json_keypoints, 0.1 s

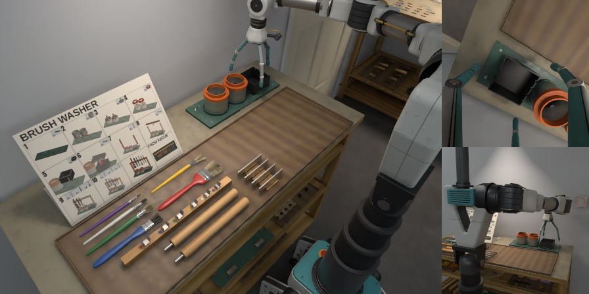R 702 -242 88, 0 0 -100, 1 100 0, 175, tips 0 -96 200, 83 48 199, -83 48 200. Base. Camera -28 704 851, 48 -50 -72, -71 -71 2
{"arm": {"points": [702.4, -241.5, 207.6, 701.8, -339.2, 87.8, 702.9, -144.3, 87.3], "thumb": [0.0, -96.0, 199.6], "index": [83.4, 47.9, 199.4], "middle": [-82.8, 48.3, 199.9]}, "base": [0.0, 0.0, 0.000]}

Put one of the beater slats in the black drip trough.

{"arm": {"points": [683.4, -230.8, 248.9, 687.9, -320.3, 129.1, 678.6, -141.7, 128.8], "thumb": [0.0, -84.0, 199.6], "index": [73.4, 42.2, 199.5], "middle": [-73.4, 42.5, 200.0]}}
